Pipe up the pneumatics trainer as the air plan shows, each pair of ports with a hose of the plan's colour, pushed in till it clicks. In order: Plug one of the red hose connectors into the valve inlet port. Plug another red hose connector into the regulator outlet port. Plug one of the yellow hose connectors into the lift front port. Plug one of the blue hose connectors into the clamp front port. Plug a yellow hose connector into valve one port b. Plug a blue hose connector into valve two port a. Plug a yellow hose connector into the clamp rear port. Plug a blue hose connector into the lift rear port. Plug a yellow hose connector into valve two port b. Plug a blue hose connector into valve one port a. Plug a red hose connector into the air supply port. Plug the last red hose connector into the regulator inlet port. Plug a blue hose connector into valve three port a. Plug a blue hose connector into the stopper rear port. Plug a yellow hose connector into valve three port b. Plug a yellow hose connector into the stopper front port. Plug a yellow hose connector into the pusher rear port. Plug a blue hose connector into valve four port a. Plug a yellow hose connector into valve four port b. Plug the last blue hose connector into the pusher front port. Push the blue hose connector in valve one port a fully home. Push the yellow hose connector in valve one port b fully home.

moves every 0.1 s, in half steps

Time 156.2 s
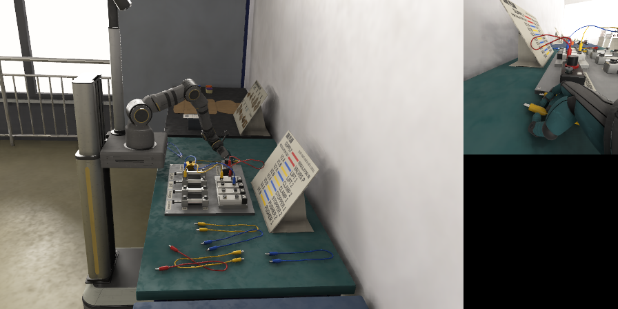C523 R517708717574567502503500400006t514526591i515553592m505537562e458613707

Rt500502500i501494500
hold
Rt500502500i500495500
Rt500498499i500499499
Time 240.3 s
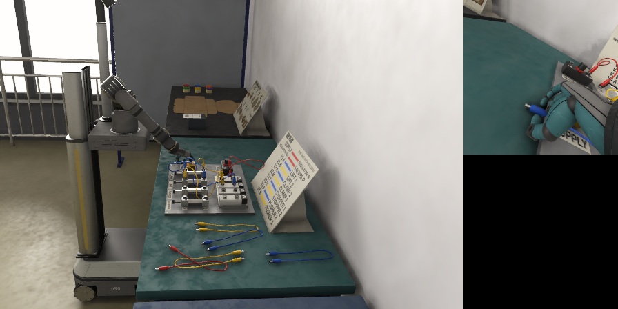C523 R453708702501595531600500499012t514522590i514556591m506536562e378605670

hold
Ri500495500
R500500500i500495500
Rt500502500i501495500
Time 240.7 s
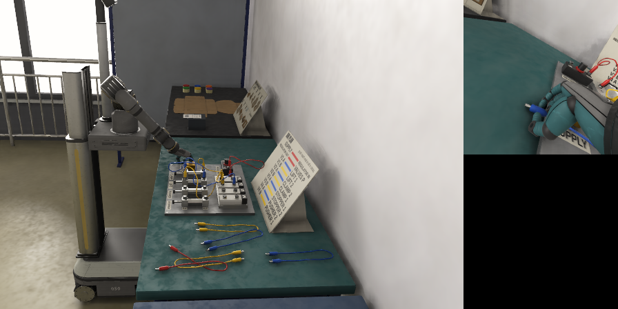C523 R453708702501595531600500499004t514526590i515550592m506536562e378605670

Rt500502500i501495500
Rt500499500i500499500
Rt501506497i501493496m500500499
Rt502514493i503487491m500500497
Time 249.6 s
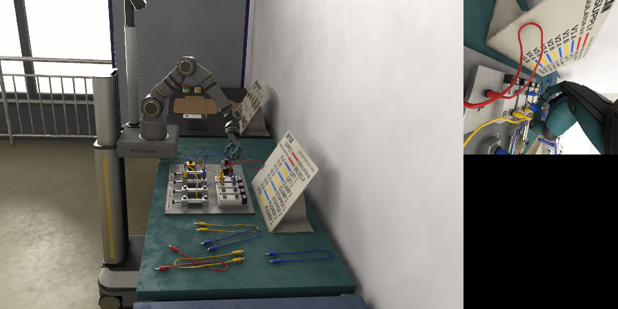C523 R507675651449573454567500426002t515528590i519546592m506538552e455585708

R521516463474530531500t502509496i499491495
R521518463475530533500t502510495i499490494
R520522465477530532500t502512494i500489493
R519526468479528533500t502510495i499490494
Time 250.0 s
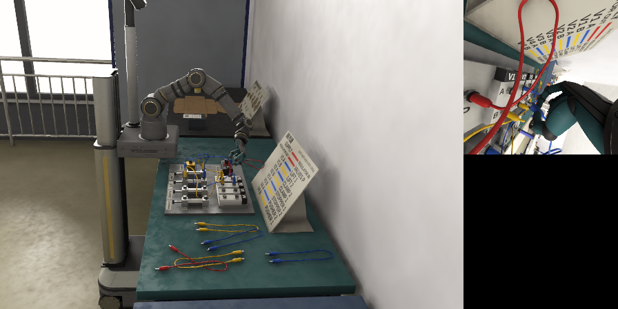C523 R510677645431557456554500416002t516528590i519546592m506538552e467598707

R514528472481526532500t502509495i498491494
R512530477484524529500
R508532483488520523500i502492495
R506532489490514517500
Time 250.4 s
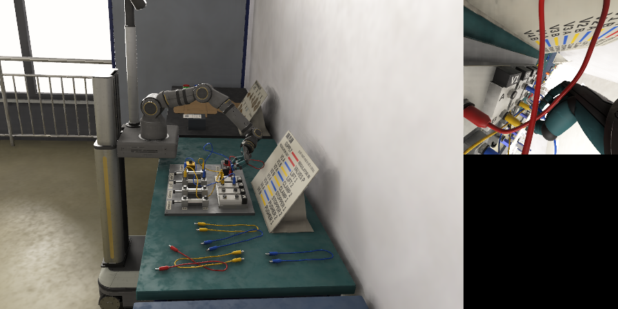C523 R511681642418542461543500410002t517528590i516546592m506538552e475614704

R504526494494508511500
Rt499510495i501490494
R499506498
hold
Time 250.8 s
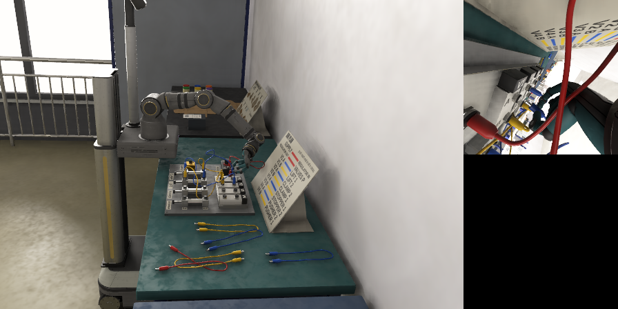C523 R512684642416538463540500409002t515528590i518546592m506538552e476621703

hold
hold
hold
hold
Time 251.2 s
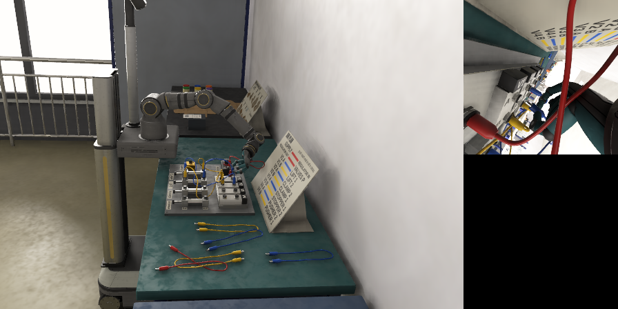C523 R512684642416538463541500409002t515528590i518546592m506538552e476621703

hold
hold
R497498499
hold
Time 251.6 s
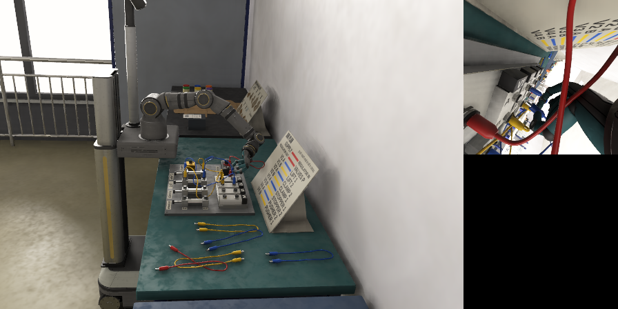C523 R511684642416538462541500409002t515528590i518546592m506538552e476621703

hold
R500500500
hold
hold
R495502498493504499500
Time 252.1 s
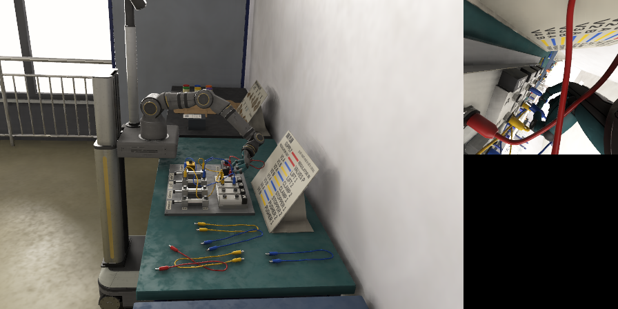C523 R511684642416538462541500409002t515528590i518546592m506538552e476621703

R490504496487506495500
R489510494482508494500
R489514494485506495500
hold
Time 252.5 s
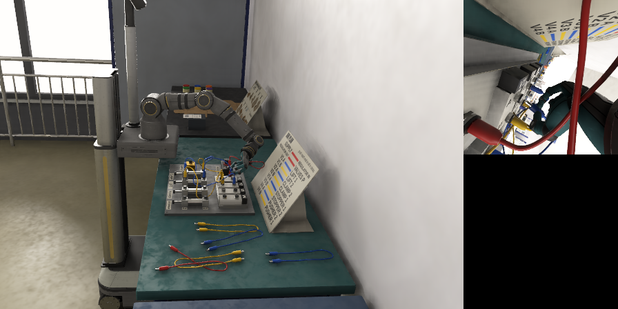C523 R510685641415538463537493408002t515528590i518546592m506538552e477623703

R497506497495502498500
hold
hold
hold
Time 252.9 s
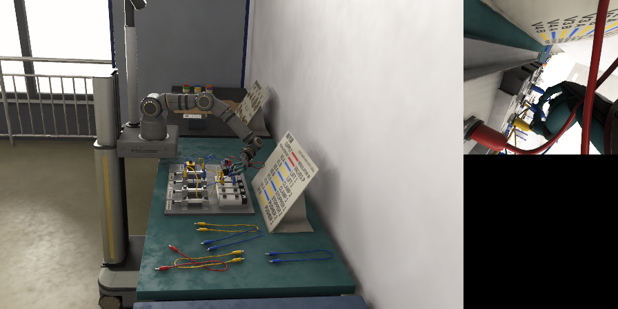C523 R509686641415538463536490407002t515528590i518546592m506538552e477624703

hold
R498500501500504500500
R497502499500508500500
R497504499
R500506500
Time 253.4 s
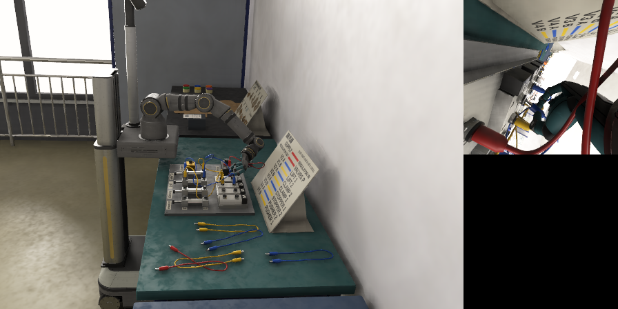C523 R509686641414538465534490406002t515528590i518546592m506538552e477626702

hold
R503506501
hold
R502504499
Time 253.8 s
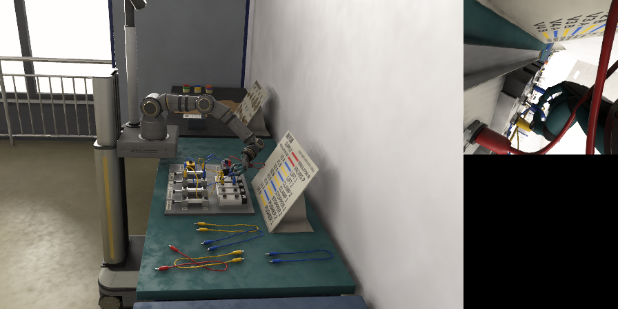C523 R509687641414538466533490406002t515528590i518546592m506538552e477627702

R502504499
R503506501
Rt502512495i500488493
R500500500t502515493i500486491
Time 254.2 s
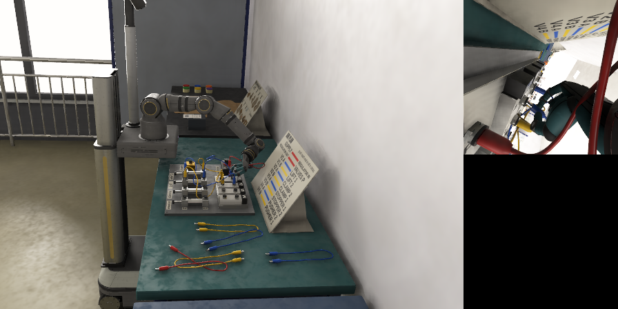C523 R510688641414538466533490406002t513528590i517546593m506538552e477628702

Rt503516492i501485490
Ri503484489
hold
hold
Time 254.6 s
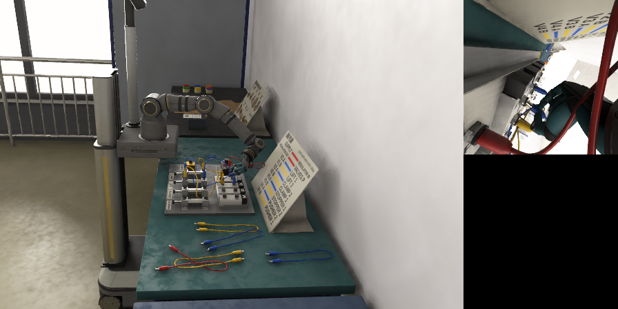C523 R510687641414538466533490406001t513528591i516546593m506538552e477628702

hold
Rt503515492i503485490
Rt502510495i502489493
hold
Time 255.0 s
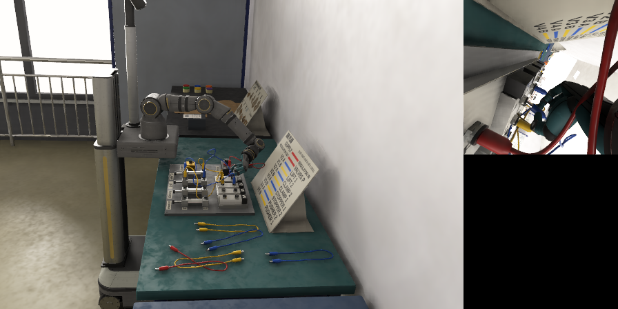C523 R510687641414538466533490406001t513528591i516546593m506538552e477627702

hold
hold
R498500501
R501500502
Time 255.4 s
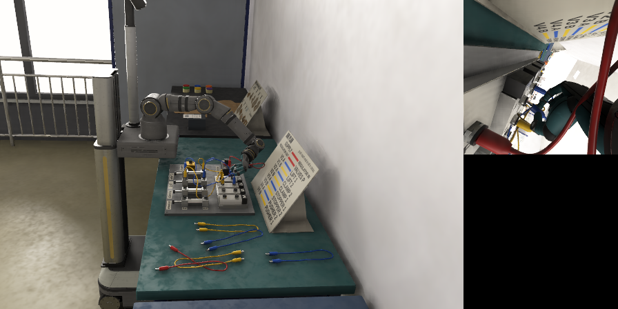C523 R510687641414538466533490406001t514528591i517546593m506538552e477627702

R505498502
R510498504
R513498505
R513498505
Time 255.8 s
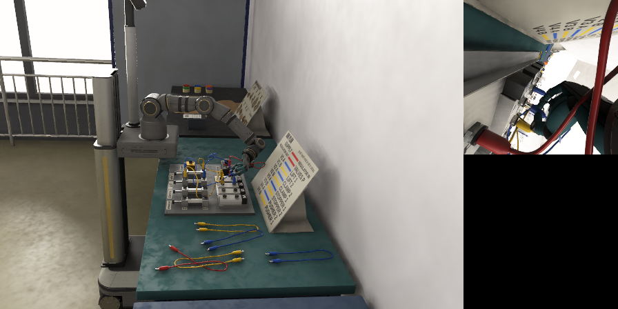C523 R511687641414538466533490406001t513528591i517546593m506538552e477628702

R515500505t502511495
R512500503t503514493i502487491
Rt503516491i502485489
Rt504518490i503483488
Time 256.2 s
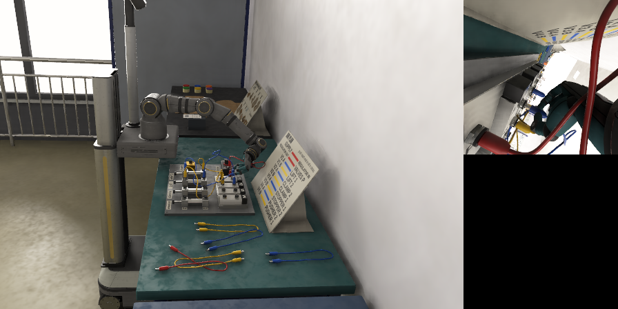C523 R512687642414538466533490406002t513528591i515546593m506538552e477631702

Rt504520488i504482486
Rt505521486i505480484
hold
Rt504521487
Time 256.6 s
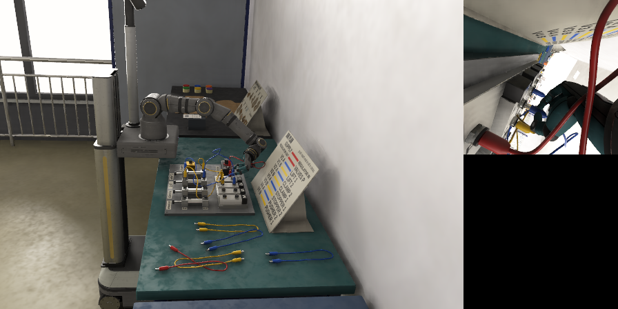C523 R512687642414538466533490406001t513528591i515546593m506538552e477631702

R502496499t504520487i504481485
R502490499
R502486499
R502484499t504519488i504482486
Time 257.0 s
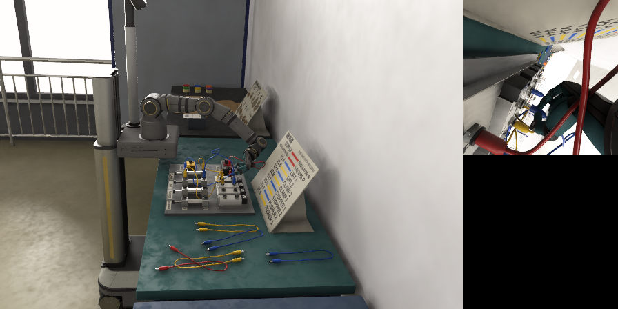C523 R512686642414538466533490406001t513529591i516546593m506538552e477630702

R500488500t503516491i503484489
Rt502512494i502488492
Rt502510495i502490493
hold
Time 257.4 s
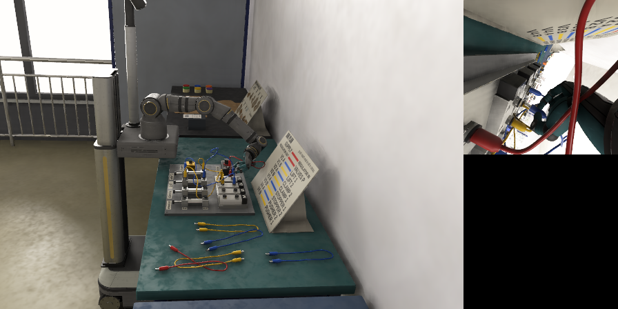C523 R512685642414538466533490406002t514528591i516546593m506538552e477629702

hold
hold
R500502500501500508500
R500504500501502517500
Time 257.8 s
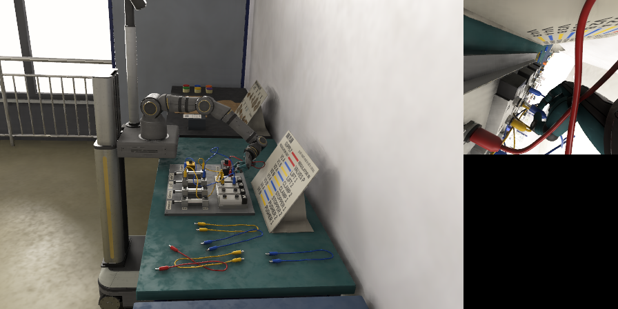C523 R512685642413536466533491406002t514528591i515546593m506538552e477629702

R502508499501502523500
R503508501501502523500
hold
hold
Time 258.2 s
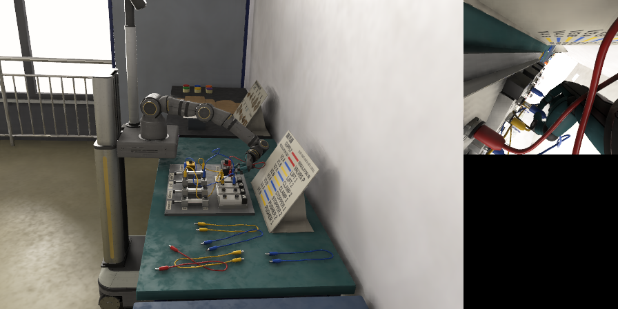C523 R513686642410527467533495406002t514528591i515546593m506538552e477637701

hold
hold
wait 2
R498502501
R498504501
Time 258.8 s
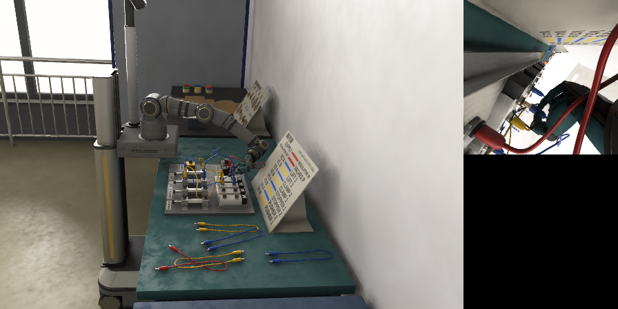C523 R513686642409526467533495406002t514528591i515546593m506538552e477638701

R498506501
R498506501
R500506500
R500506500
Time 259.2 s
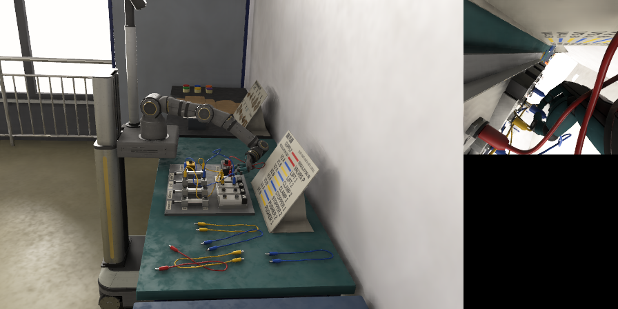C523 R512687642409526467533495406002t513528591i515546593m506538552e477638701

R500506500t502511495i502489493
R500500500t503513493i503487491
Rt503514493i503486491
R500498500
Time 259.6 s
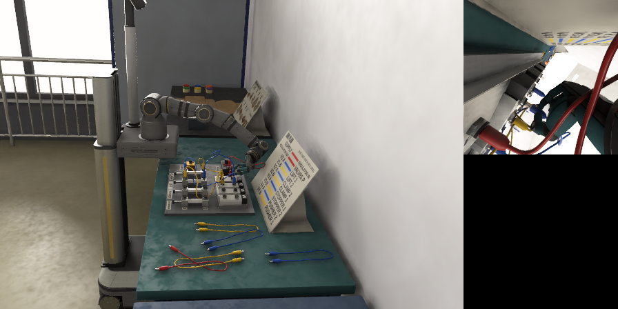C523 R512687643409526467533495406001t513528591i515546593m506538552e477638701

hold
hold
hold
Rt503512494i503488492
Rt502510495i502490494
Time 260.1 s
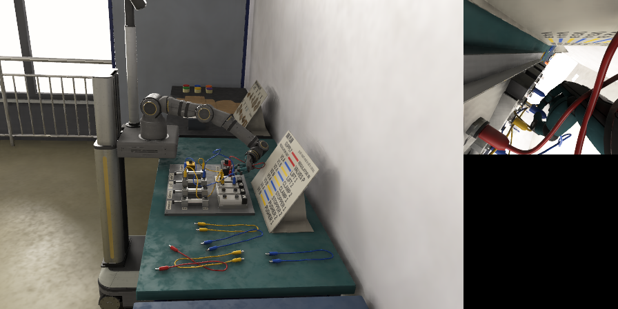C523 R512687643409526467533495406001t514528591i515546593m506538552e477638701

hold
R500498500
R499496498
R498496496
